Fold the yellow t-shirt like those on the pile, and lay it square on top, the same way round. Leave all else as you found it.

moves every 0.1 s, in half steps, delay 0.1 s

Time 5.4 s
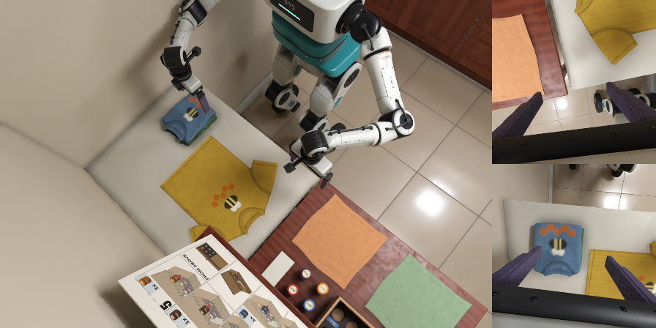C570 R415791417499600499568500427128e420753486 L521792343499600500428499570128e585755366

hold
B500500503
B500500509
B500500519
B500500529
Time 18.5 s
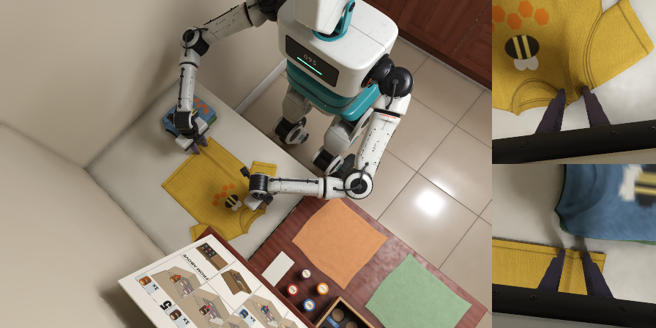C570 R414836381501600499569500573030e422760458 L480835324500600501565499576030e554766324

hold
hold
R501506502502500499495 L503506500502500499495
hold
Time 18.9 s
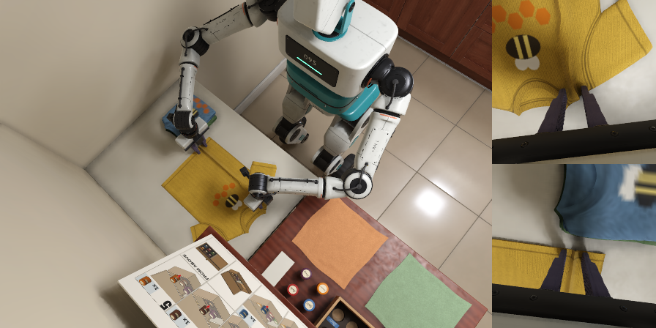C570 R414836382501600499569500573025e422760458 L480835324500600501565499576025e554766324

hold
hold
R498506501500500500495 L500506500499500498495
hold
hold
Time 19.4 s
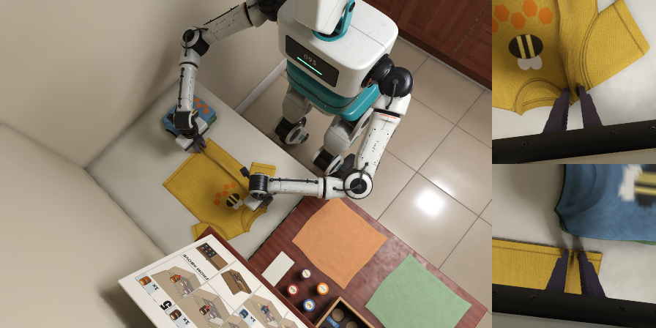C570 R414836381501600499569500573021e422760458 L480835324500600501565499576020e554766324

L503506500502500499500
R501506502501500502494 L503506500502500499495
hold
hold
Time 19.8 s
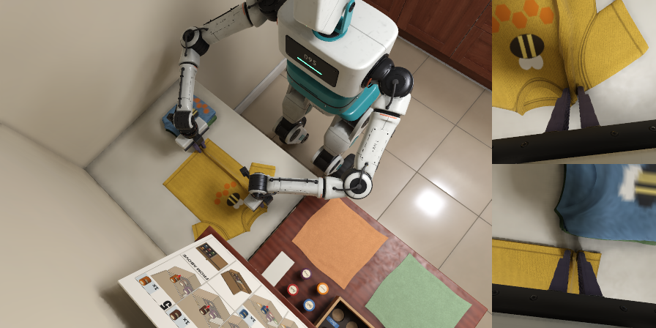C570 R414836382500600499569501573015e422760458 L480835324500600501565499576016e554766324

hold
R498506501502500499495 L500506500500500500494
hold
hold
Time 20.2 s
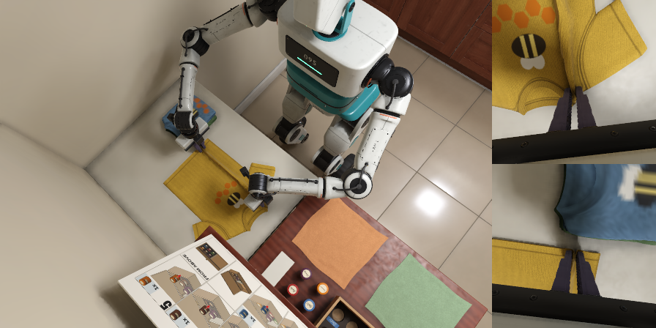C570 R414836381500600499569500573011e422760458 L480835324500600501565499576010e554766324

hold
R501506502500500500497 L501506502502500499497
L501506502502500499505
L501506502502500499514
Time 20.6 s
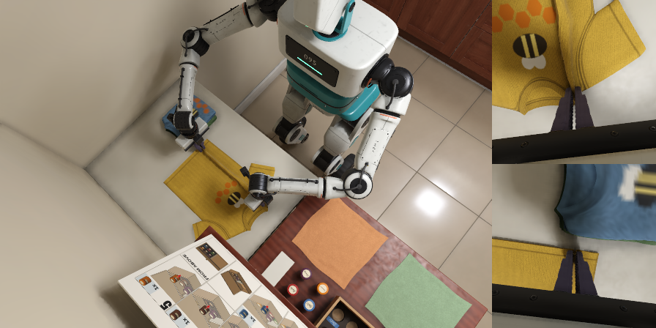C570 R414836381500600499569500573006e422760458 L480835324500600501565499576006e554766324

hold
L500506500499500498493
L502506499499500498490
R498504501 L502504499500500500490
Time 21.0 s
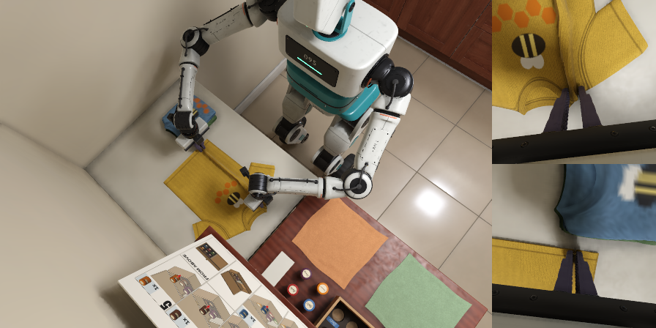C570 R414836381500600499569501573006e422760458 L480835324500600501565499576019e554766324

L500504500502500499493
L500506500502500499495
R501504502500500500495
hold
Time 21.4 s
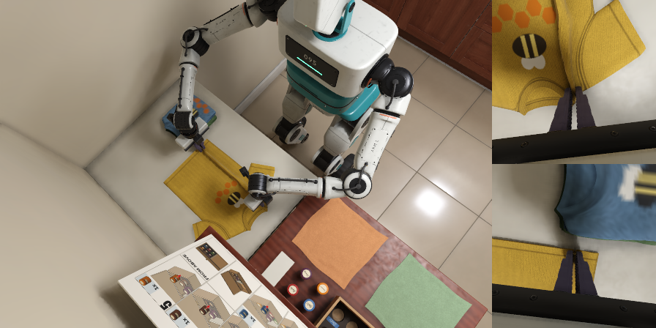C570 R414836381500600499569500573006e422760458 L479835324500600501565499576004e554766324

hold
R498504501
hold
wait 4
R500496500 L503496500498500501500
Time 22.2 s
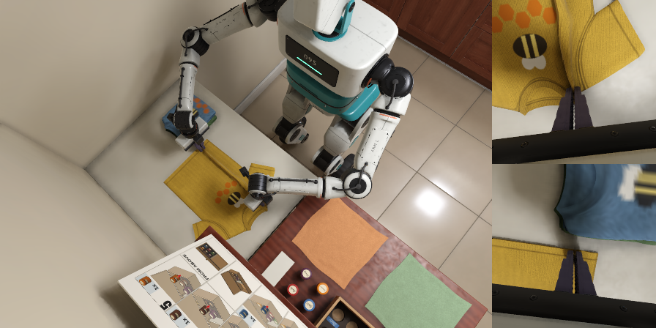C570 R414836382500600499569501573004e422760458 L479835324500600502565499576004e554766324

R500486500498500501500 L503488500
R500476500497500503500 L502480499497500503500
R501472502495500504500 L502472499495500504500
R503468500495500504500 L503468500495500504500
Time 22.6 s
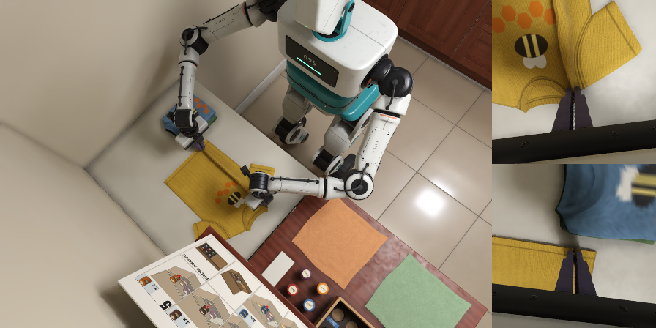C570 R414833382499600497569503573004e421758460 L480832324498600499565502576004e556765322

R502464499497500505500 L503464500495500504500
R500460500497500505500 L502462499495500504500
R502460499495498504500 L500460497495500504500
R502460499494500505500 L500458497494500505500
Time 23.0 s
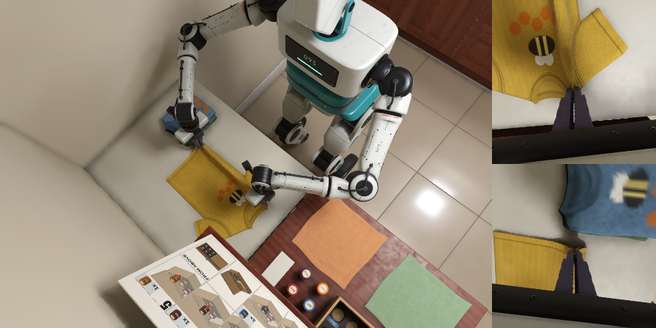C570 R414824381495600494568508573004e420755463 L480824324495600496565507576004e557763320

R502458499494500505500e493478514 L502456499494500505500
R503456500494500505500 L504454499494500505500
R504454502494500505500 L504452499494500505500
R503454500494500505500 L503454497494500505500
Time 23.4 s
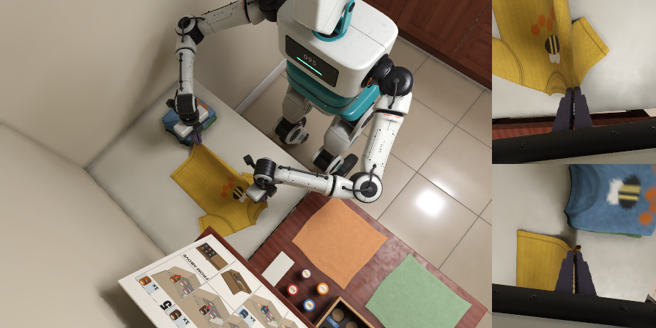C570 R415815381491599489568514572004e418751466 L481814324491599491564513575004e560759318

R500454500494500505500 L502456499494500505500
R500456500495500507500 L502456499494500505500
R501458502495500507500 L502454499494500505500
R501458502494500505500 L502456499494500505500
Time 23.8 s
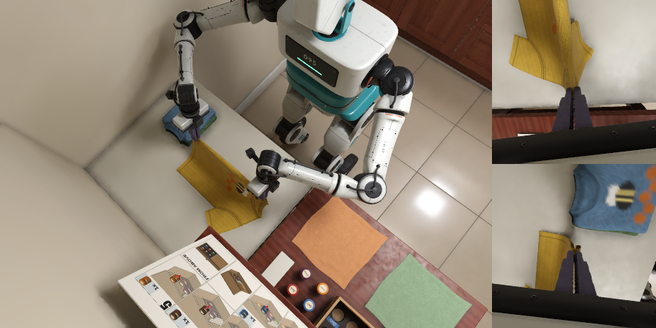C570 R415805381487598485567520571004e418748468 L481804324487598486564519574004e561756317

R500460500494500505500 L502458499494500505500
R500464500494500505500 L502462499494500505500
R500466497495500504500 L502464499495500504500
R500466497495500504500 L502468499495500504500
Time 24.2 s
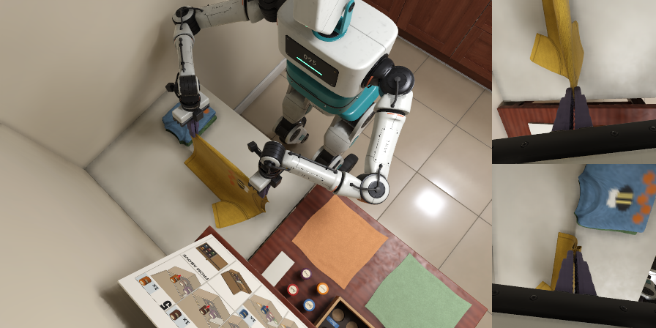C570 R416796382483596480566526570004e417745470 L482795323482597482563525573004e561752316

R500470497497500505500 L503472500495500504500
R500476500497500505500 L502474499e505480493
R500480500 L500478500497500503500e505478493
R500488500498500501500 L500488500e506486495
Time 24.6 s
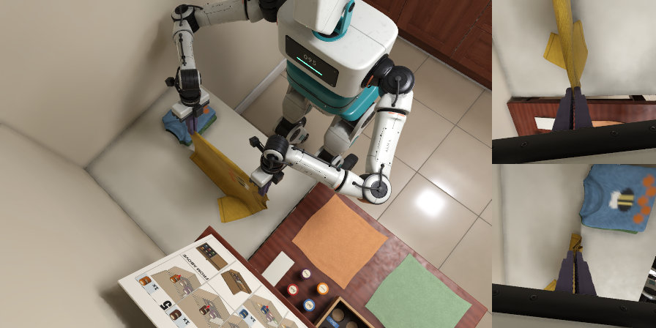C570 R416790381480595477565530569004e417743470 L482789323480596479562529573004e562749315

hold
hold
hold
hold
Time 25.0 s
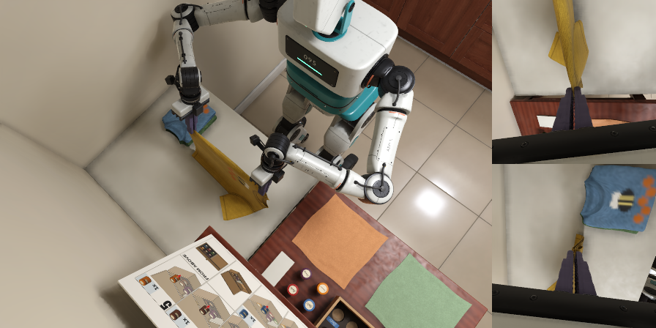C570 R416789381480595477565531569004e417743470 L482788323479595479562530573004e562748314

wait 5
R503490500498502501500 L502490499498500501500
R507482502 L505482496498502501500
R511474504498504501500 L506474495498504501500
R515472506500506503500 L508472494497506503500e516476492
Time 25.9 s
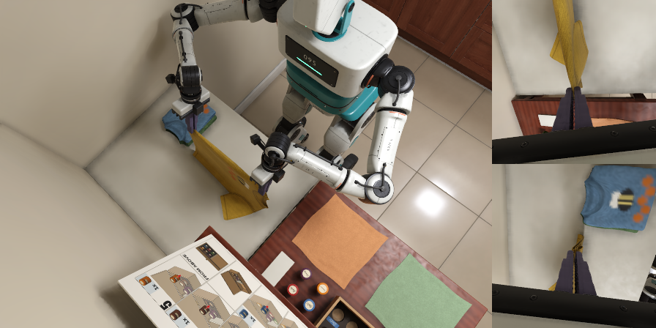C570 R417787381479595476566532568004e417742470 L483786323479595478563530572004e563746314

R517470504498506504500 L508470494497506503500e518464490
R518470506497506503500 L508470494498506504500e519470492
R519468507497506503500 L508468494498506504500
R520466509498506504500 L508468494497506503500
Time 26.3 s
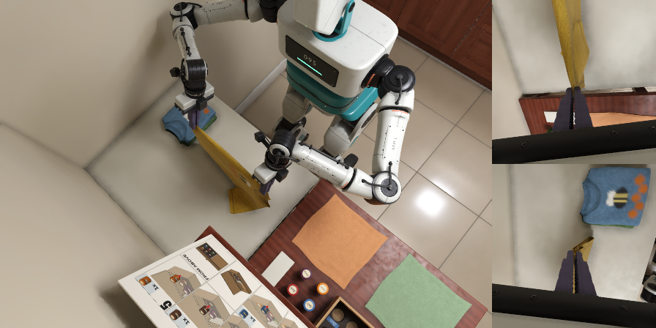C570 R420780383476594475568534564004e417740469 L484779321475594478565533568004e567740312

R523464509498508504500e498480494 L508466494497506503500
R526464510497508503500e499474493 L509464492497508503500
R529466510497508503500e499470493 L511466491497508503500
R530468509497508503500e499464493 L509466492495508504500e509494498
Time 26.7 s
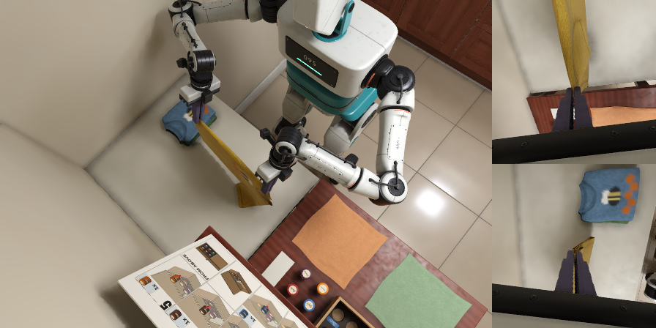C570 R426772385472593475571538560004e416734468 L486771320472593477568536564004e569737312

R530470509498508504500e501460492 L508470491495508504500e516488497
R530472509498508504500e502458493 L508472491497508503500e517486499
R533474512497510503500e505458491 L508474494497508503500e520492499
R534476513497510503500e505458493 L508476494498510504500
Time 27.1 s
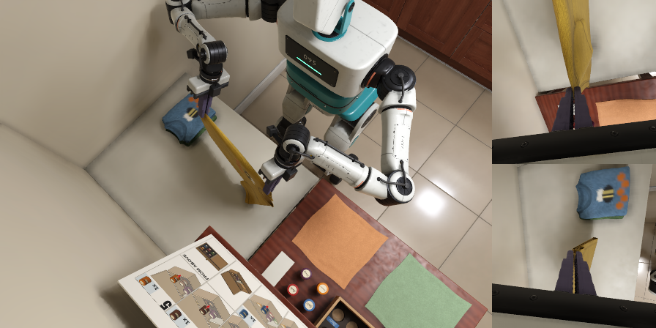C570 R432766387467591475573541554004e417726466 L488765318468592477571539559004e573735311

R534476513500510503500e507454489 L505476493498512504500
R536478512500512503500e509452485 L505478493497512503500
R536480512498514501500e511450485 L505480493497512503500
R536482512498512501500e513450487 L505482493498512504500
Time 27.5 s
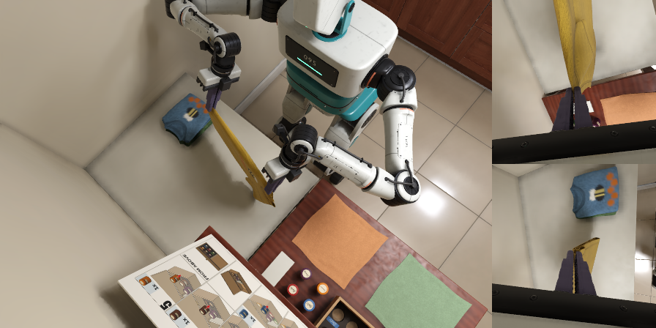C570 R440760389463590476576544547004e419715463 L489760317464591478575542551004e576734311

R534484513498512501500e515452487 L506484495500512503500
R537484513500512503500e517450486 L505486496498512501500
R534486513500510503500e521450488 L502488496498512501500
R532490510500510500500e521452491 L502490496498510501500
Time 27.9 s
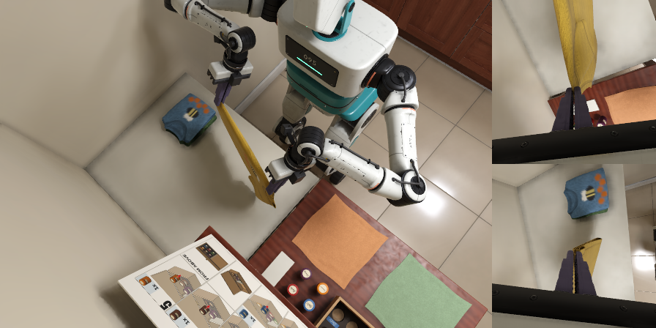C570 R447757392459589478579546540004e423704460 L490757316460590480578544544004e579734311

R529492510500510500500e521454493 L503492497500508503500
R526494510498508501500e522458495 L503492497500508503500
R523496509498506501500e518470493 L502494496498508501500
R519496507500506500500e512480490 L502496496498506501500
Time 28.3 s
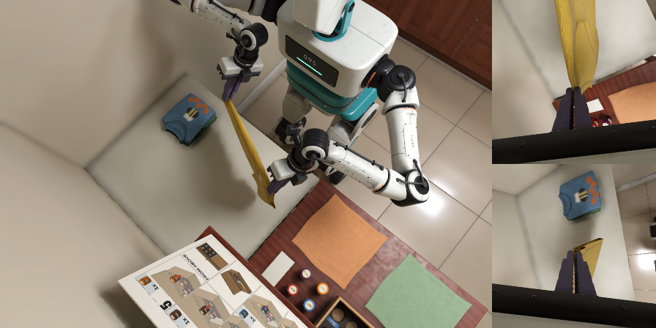C570 R453755395457588480581547534004e427696459 L490755315458589483580546539004e581734310

R511498504
L502500499500502500500
hold
L500500500
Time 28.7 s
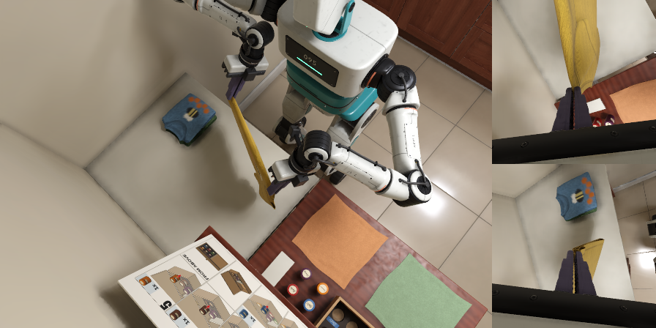C570 R455755395457588482582547532004e428694458 L491755314457589484581546536004e582734310

hold
hold
hold
hold
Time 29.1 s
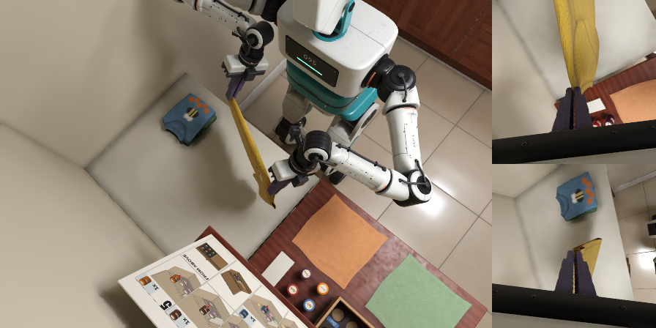C570 R455755395457588481582547533004e428694458 L491755314457589484581546537004e582734310

hold
hold
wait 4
R497508500 L497508500
R493516498 L493516498
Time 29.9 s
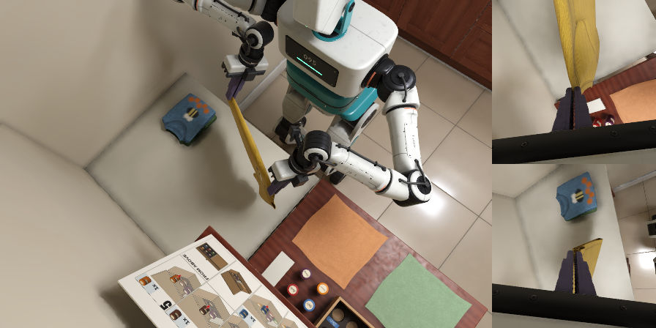C570 R455755395457588481582547533004e428695458 L491755314457589484581546537004e582734310

R489520496 L489522496
R488522495 L485524494
R482522494 L482522494
R478518492 L478518492
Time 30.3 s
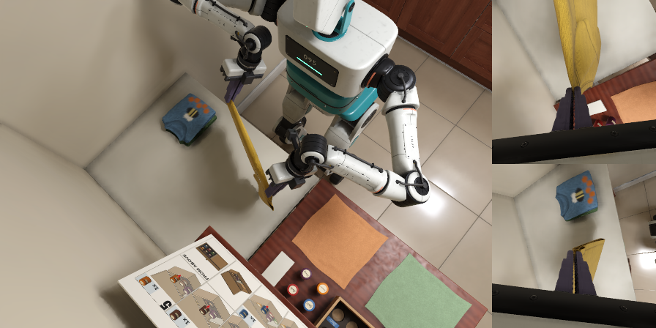C570 R453760394457588482582547533004e426698458 L488760314457589484581546537004e580736311

R473516489 L473514489
R467516486 L469512487
R463514487 L464512485
R460512486 L463514484
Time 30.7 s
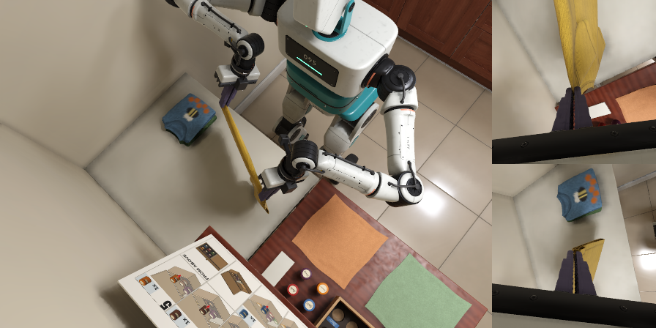C570 R446763392457589482582547533004e424702460 L482763311457589484581545537004e575737311

R464512485 L463516484
R467516486 L468516483
R470520489 L470518486
R471522490500502500500 L473520489500500500500
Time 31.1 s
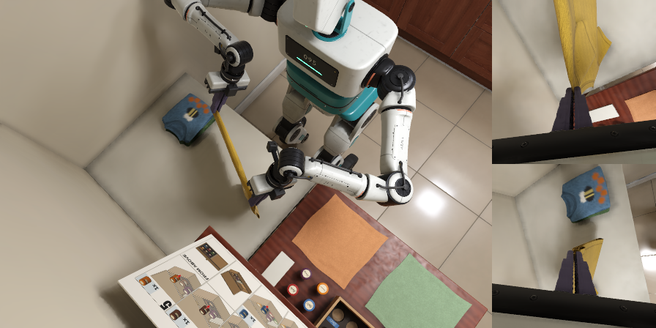C570 R439767388457588482582547533004e422706462 L474766308457589484581546537004e570739312

R474524490 L474522490
R477524491499500498500 L474524490499500498500
R480522491 L480524491
R481520493500500500500 L484522493
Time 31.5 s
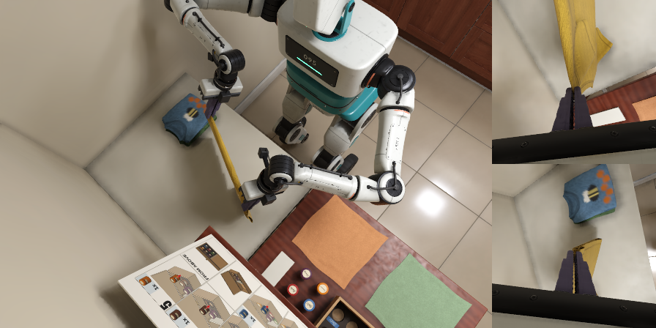C570 R433772386458589482583546532004e421709462 L468772305459590484582544537004e565740313

R485520494 L486518493500500500500
R489516496502500499500e500502500 L489514493
R495508497 L493508498
R499502498
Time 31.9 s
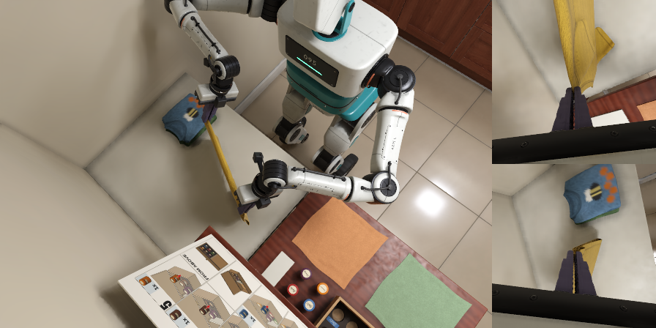C570 R430776385458589483583545533004e420710462 L465775304459590484582544537004e563742313

L500500500
hold
hold
hold
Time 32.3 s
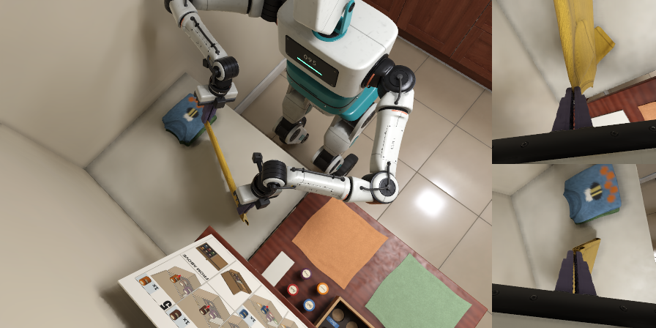C570 R430776385458589482583545533004e420711462 L465775304459590484582544537004e563742313

hold
hold
hold
hold
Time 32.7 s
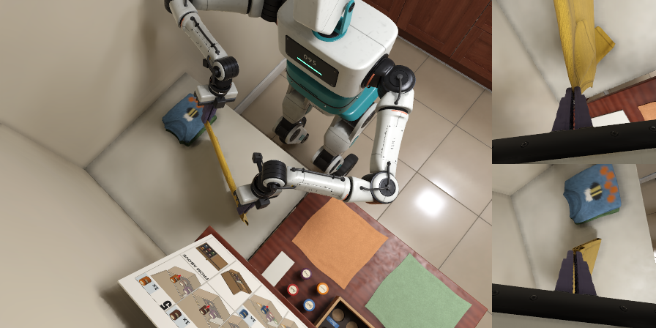C570 R430776385458589482583545533004e420711462 L465775304459590484582544537004e563742313

hold
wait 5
R494506499 L493506498
R489512496 L486512496
R482516494 L481518493502500499500
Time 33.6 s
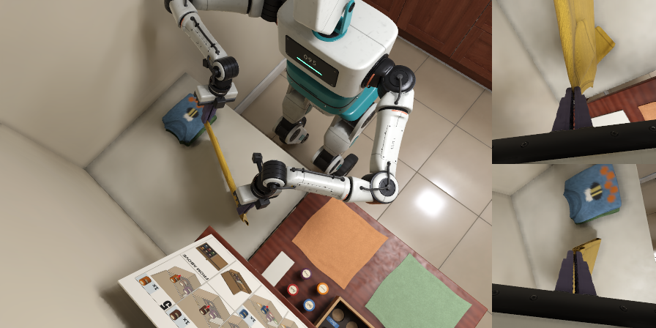C570 R430777385458589483583545533004e420711462 L464776304459590484582544537004e562742314

R478518492 L480520491
R477522491499500498500 L477522491
R475526489 L475524489
R475528489 L474526490499500498500
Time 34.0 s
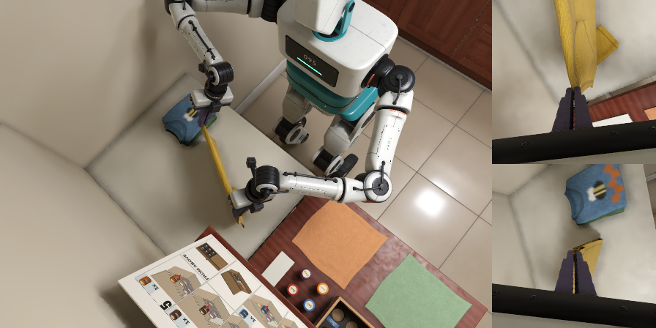C570 R425781383459590482583545533004e419714463 L460781302459590485582543537004e558744315

R474530488502500499500 L475528489
R471528487 L474528490
R471528487 L474530488500500500500
R473528489 L474530488
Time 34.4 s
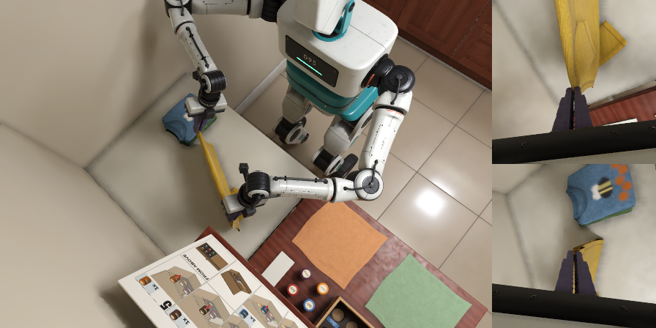C570 R419788380460590483584544533004e418718462 L454787300460591485583542537004e552745317

R474528490499500498500 L471530487500500500500
R474526490 L471528487
R475526489 L474524490
R478522489500500500500 L477522491499500498500
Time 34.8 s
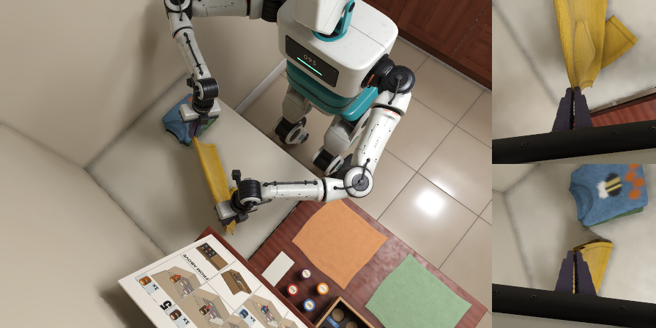C570 R413794378461590483584543533004e418721461 L448793297461591485583542537004e547747320

R480520491 L480522491
R484516493 L482518494
R485512494e502496493 L486514496500500500500
R492508496502500499500e500496500 L493508495
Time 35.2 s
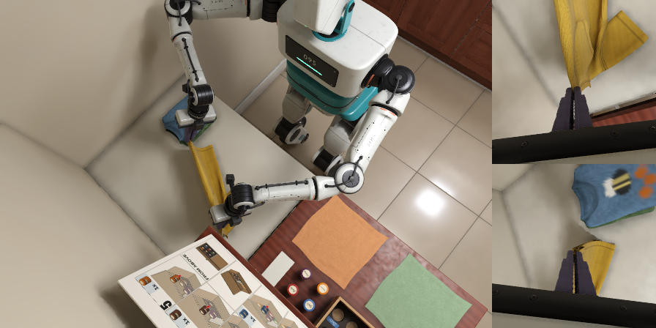C570 R409798376461590483584543533004e418723460 L444798296462591485583541537004e542747323

hold
R501500502500502500500
hold
hold
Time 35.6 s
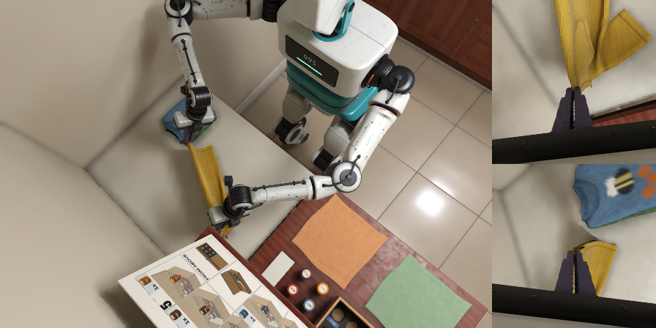C570 R408798376461591484584542533004e418723460 L443798295462591485583541537004e541747323

hold
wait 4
R494498499 L496498498
R490498498 L490496498
R485498494498500501500 L485494494498500501500
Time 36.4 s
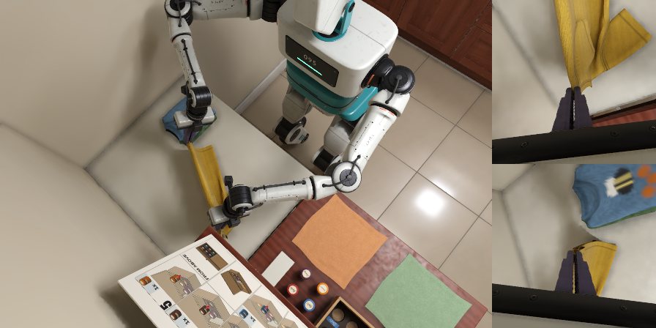C570 R408798376461591484584542533004e418723460 L442798295462591485583541537004e540747324

R484496493 L484494493
R484496493500500503500 L484494493498500504500
R484496493500500503500 L482496491
R484496493 L482496491
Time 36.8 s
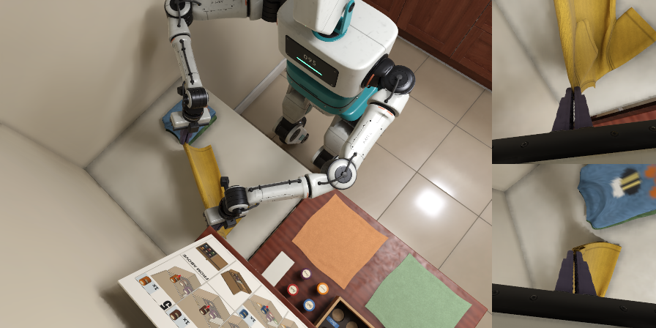C570 R404798374460590483584544533004e418723459 L439797293460590484582543537004e537746326

R485496494498500501500 L482496494500500503500
R486498496 L485496494
R488498495500500503500 L489496496498500501500
R492498496
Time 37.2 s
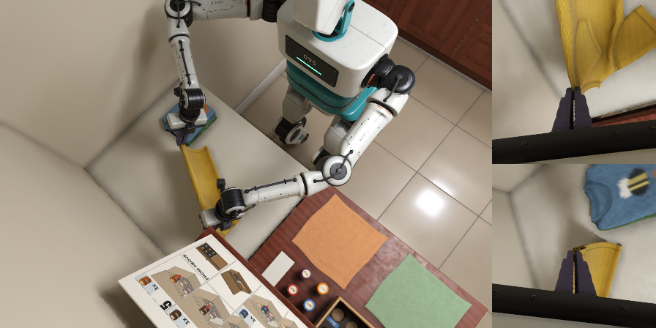C570 R401797373459590482583545533004e418723459 L436796292459590485582544537004e533744328

R497498500498500501500 L497500500498500501500
hold
hold
hold
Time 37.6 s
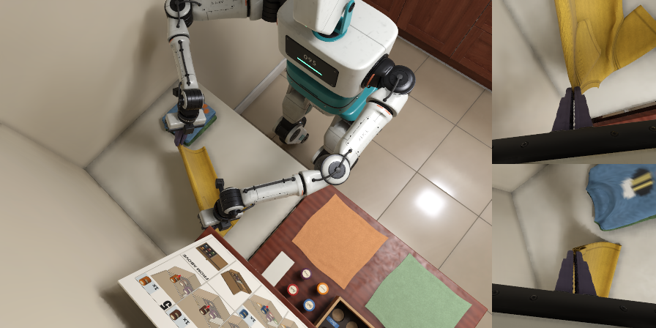C570 R400797373458589482583545532004e418723459 L435796292459590484582544537004e534744328

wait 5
R508506504 L507504502
R516510507 L515508506
R520514509 L522512508
R522516511 L526516510e531508477
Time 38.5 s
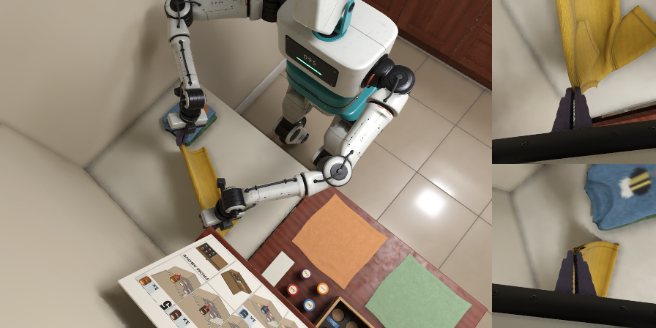C570 R402798373458589482583546532004e418724460 L437797293458589484582545537004e537747326

R523518512 L526520510e533512480
R526520512500500503500 L526520510500500503500
R526522512 L527522511
R526524510500502503500 L529524513500500503500
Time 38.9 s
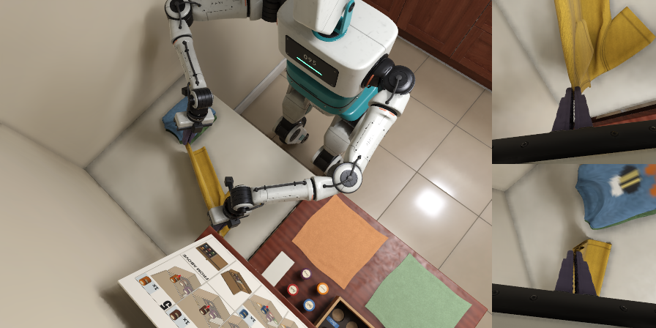C570 R408802376457588481582547532004e417725460 L443802295457589483581546537004e546750322

R527526511498502504500 L530528514498500504500
R530526511498500504500e501504494 L530528511498502504500
R530528511498500504500 L530530511498502504500
R527528511498500504500 L529530513498500504500
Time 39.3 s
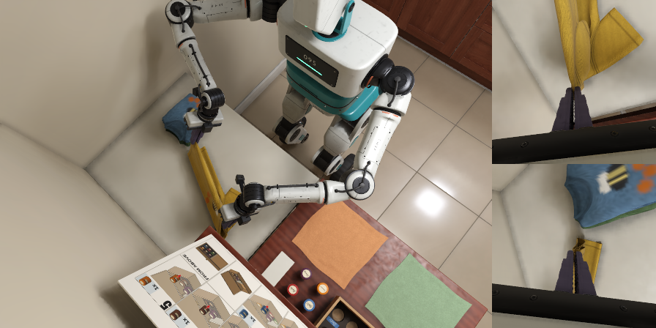C570 R414808378454587480581550531004e418727459 L449807298455587482580549536004e555756319

R527530511498500504500 L526530512498500504500
R527532511498500504500 L525528511499500506500
R525530511498500504500 L525530508
R522528511498500504500 L523528509498500504500
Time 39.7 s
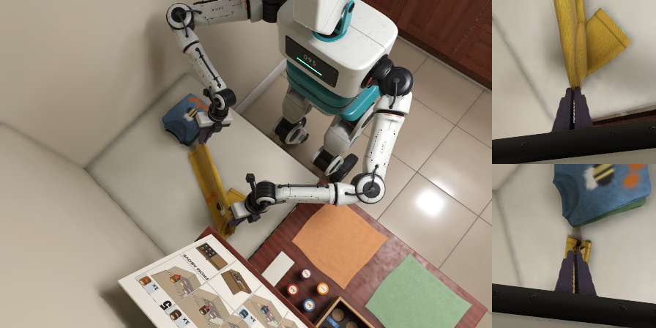C570 R420814381452585479579553531004e418731456 L455814300452585481578552536004e563761318

R520526509498500504500 L521526506
R519526507500500503500 L518524506500500503500
R515522506500500503500 L517522504500500503500
R512518505500500503500 L514518504
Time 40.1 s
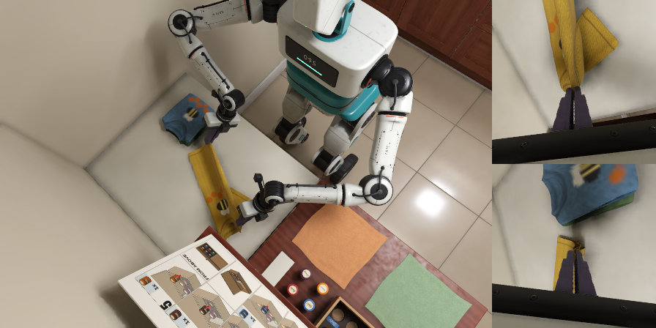C570 R424820383450584479578555530004e418735454 L459820302450584480576554535004e569764318

R507510502 L507510502498502501500
hold
hold
hold
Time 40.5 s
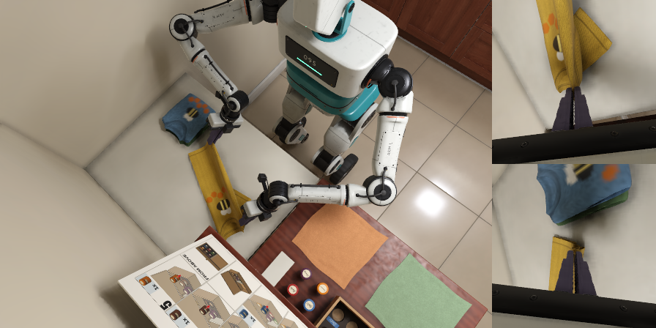C570 R426822383449583478577556530004e418736453 L461822302449584480576555534004e570764318

hold
R503504500 L501504502
R505508503498500501500 L505508503498500501500
R508512504498500504500 L508512504
R511512504 L509514505500500503500
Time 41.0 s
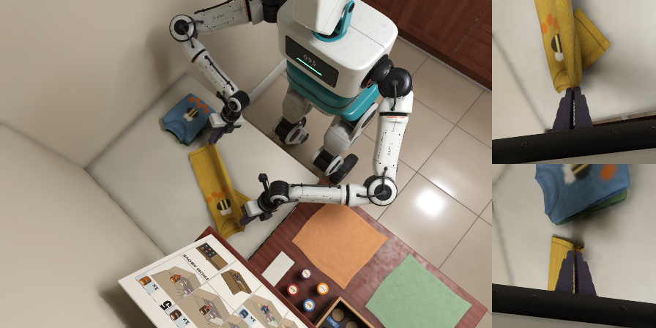C570 R427823383448582478577557530004e419737452 L462823303449583480576555534004e571765318

R515512506 L512512505500500503500
R519510507 L518512506500500503500
R520510509500500503500 L520510509e524498498
R520510509 L520508509498500501500
